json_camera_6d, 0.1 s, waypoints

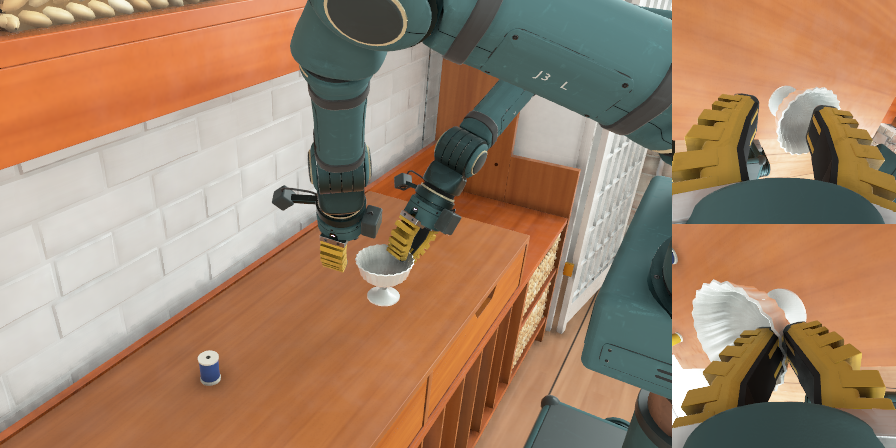R 115 50 1021, -47 86 21, 63 15 76, 1. L 10 32 910, 3 54 84, 36 -79 50, 37. Camera 664, 1 -88 -47
{"right": {"position": [0.115, 0.050, 1.021], "rotation": [-0.623, -0.486, 0.613, 0.629, 0.155, 0.762], "gripper": 0.001}, "left": {"position": [0.010, 0.032, 0.910], "rotation": [-0.934, -0.283, 0.217, 0.356, -0.789, 0.501], "gripper": 0.037}}

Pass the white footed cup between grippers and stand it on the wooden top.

{"right": {"position": [0.067, 0.030, 1.024], "rotation": [-0.639, -0.480, 0.602, 0.608, 0.166, 0.777], "gripper": 0.000}, "left": {"position": [0.010, 0.032, 0.911], "rotation": [-0.933, -0.287, 0.215, 0.358, -0.789, 0.499], "gripper": 0.036}}
